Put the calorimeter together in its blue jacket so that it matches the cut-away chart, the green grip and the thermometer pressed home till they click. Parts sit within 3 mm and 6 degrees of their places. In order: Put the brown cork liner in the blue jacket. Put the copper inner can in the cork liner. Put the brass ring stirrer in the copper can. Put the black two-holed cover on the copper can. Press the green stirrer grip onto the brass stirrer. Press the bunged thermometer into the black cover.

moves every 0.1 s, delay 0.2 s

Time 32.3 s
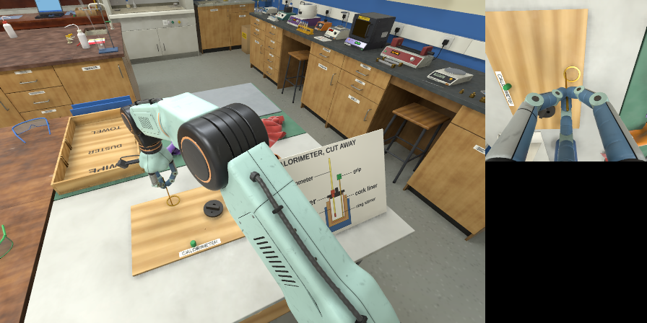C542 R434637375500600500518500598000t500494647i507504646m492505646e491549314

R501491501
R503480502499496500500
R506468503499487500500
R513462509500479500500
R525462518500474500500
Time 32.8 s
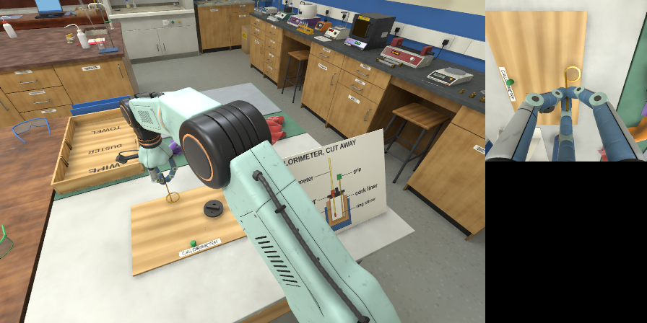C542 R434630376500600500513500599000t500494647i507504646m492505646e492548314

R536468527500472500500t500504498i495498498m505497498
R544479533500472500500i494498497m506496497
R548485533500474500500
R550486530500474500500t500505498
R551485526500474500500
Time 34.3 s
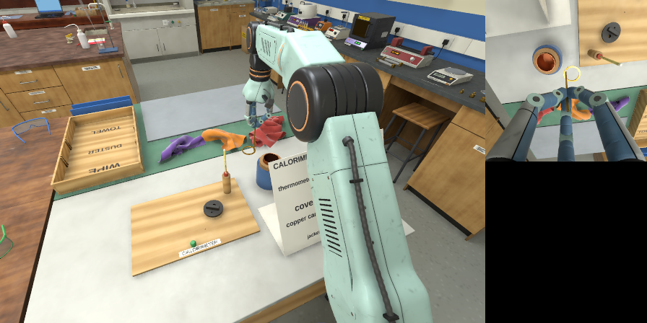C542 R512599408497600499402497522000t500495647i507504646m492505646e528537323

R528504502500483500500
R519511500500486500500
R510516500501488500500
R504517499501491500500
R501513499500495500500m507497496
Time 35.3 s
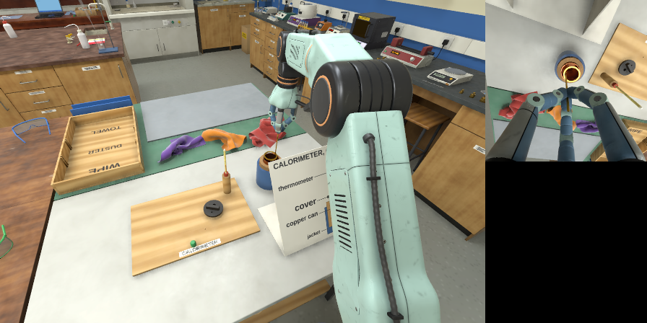C542 R529605408497600499402497483000t500495647i507504646m492505646e537536323

hold
R501501501500499500500
R501503501500497500500
R501504502500495500500
R501505502500495500500
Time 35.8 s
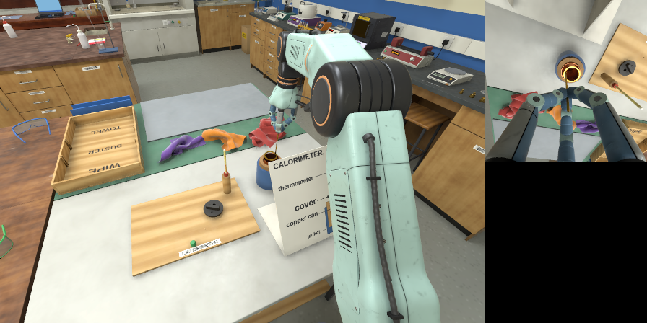C542 R529606409497600499402497481000t500495647i507504646m492505646e537536323

R501506501
R500506500
R500505500
R500505500
hold
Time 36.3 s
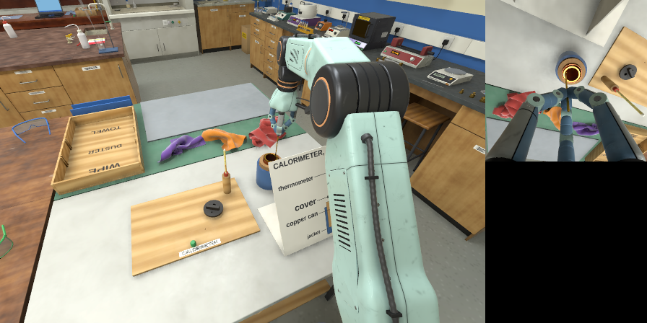C542 R530608409497600499403497476000t500495647i507504646m492505646e537537324

hold
hold
R500507500
R501515500
R500524500
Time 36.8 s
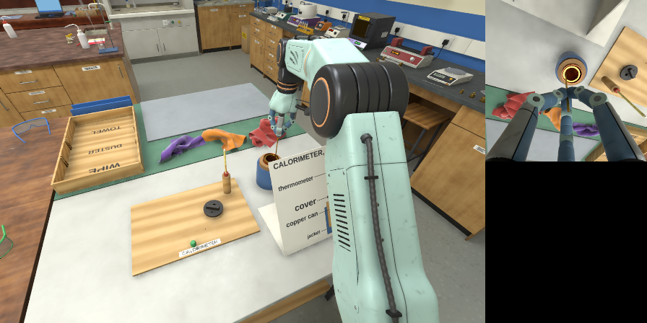C542 R530610409497600499403497476000t500495647i507504646m492505646e537537324

R500530499
R500532499
R500530500
R500523500500499500500t500503497i494499497
R500513500
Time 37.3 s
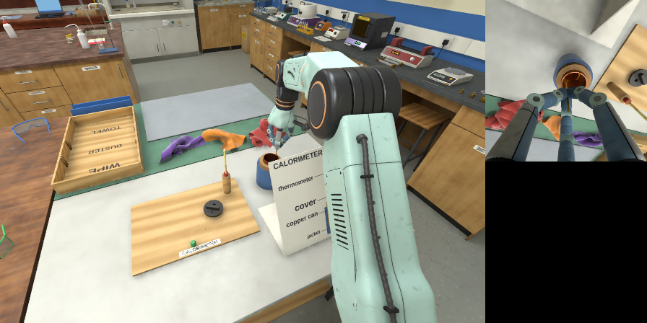C542 R530625409497600498403497476000t500495647i507504646m492505646e537539326

R500506499
hold
hold
hold
Rt500502499i496499498m505498497
R500501500t500501500i499500499m502499499
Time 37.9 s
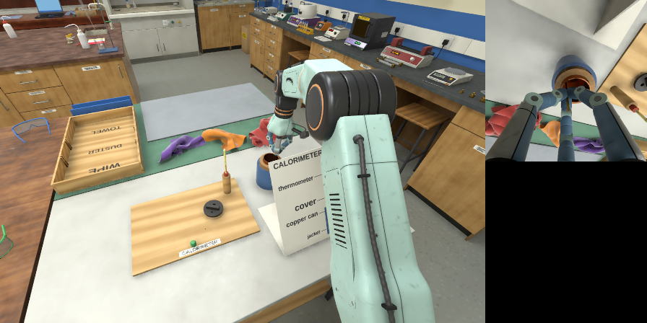C542 R530630409497600498403497475000t500494645i507504646m492505646e537541327

Rt500499500i501501500m499501500
R500500501t500497500i503502500m497502500
Rt500495500i504502500m496502500
Rt500488500i509505500m491505500
Rm493503500
hold
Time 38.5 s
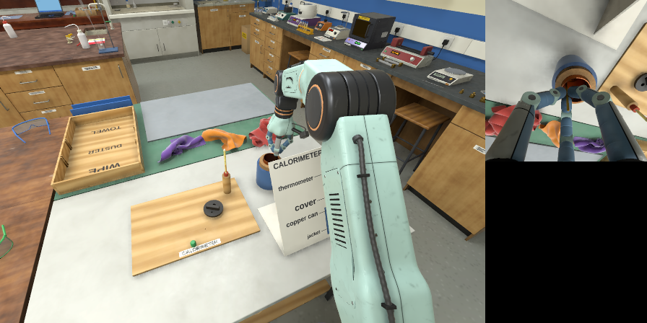C542 R530630409497600498403497475008t500490646i510506646m489507646e537541328

R500499500t500497501
R500493500
R500485500500501500500
R500471499500503500500
R499459498500506500500t500494500i505503500m495503500
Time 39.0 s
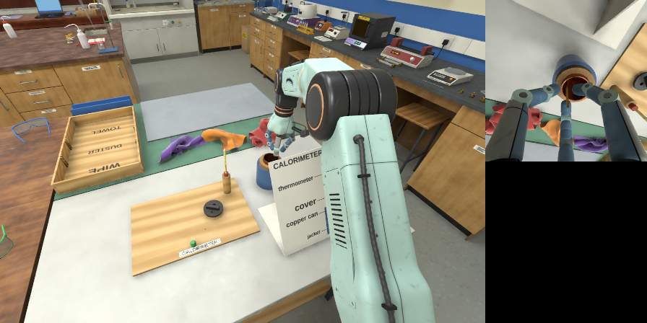C542 R530628409497600498403497476024t500480647i517510646m483510646e537541327

R494456496500516500500t500482500i516509500m485509500
R487462492499526499500t500471500i525514501m475515501
R478473485499531499500t500474499i523513500m477514500
R469483478499532499500
R461494473499532499500
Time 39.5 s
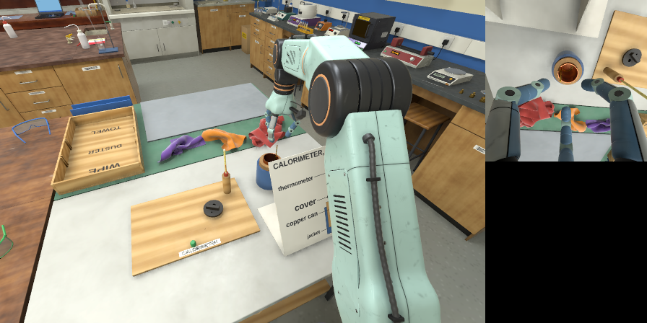C542 R526608406498600499400498506067t500457647i535521647m465520647e536535322

R456503471499532500500t500498500m497501500
R455508470499532500500
R458511471499531500500
R459517472499532500500
R462522473500532500500
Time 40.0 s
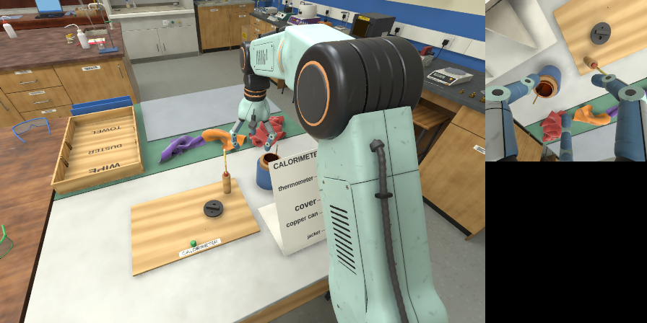C542 R503607391499600499422499562090t500447646i545526647m454526647e528527311

R464527475500532500500
R466530477499532500500
R469536479499532500500
R473540481500532500500
R477543482500531500500
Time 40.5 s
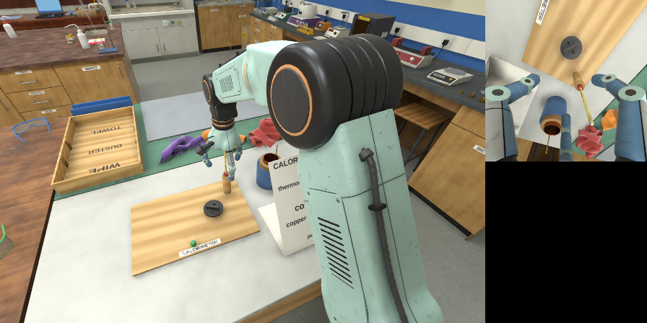C542 R483622378500600499472500596090t500447646i545526647m454526647e520525306

R481544485500529500500
R487540490500524500500
R493532495500519500500
R498522498501512500500
R500513500501505501500
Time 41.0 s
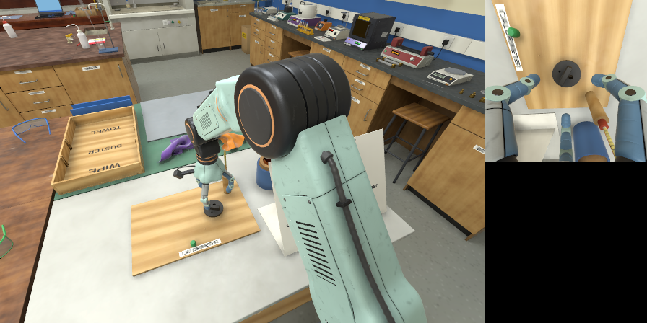C542 R473644370501600499524500597090t500447646i545526647m454526647e511531309

R500506500
R500502500500500500500
hold
hold
hold
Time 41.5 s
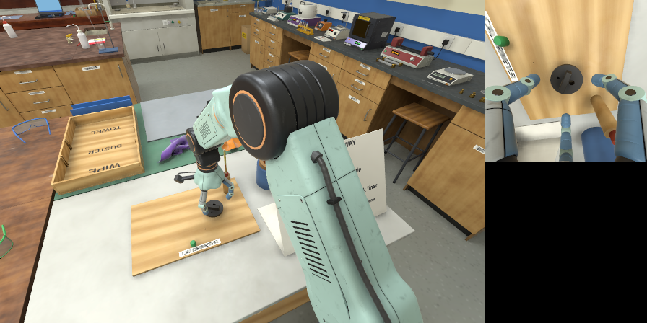C542 R473649370500600500531500595090t500447646i545526647m454526647e509533311

R500506500
R499514501
R499523501
R499527500
R500522500
R500513500
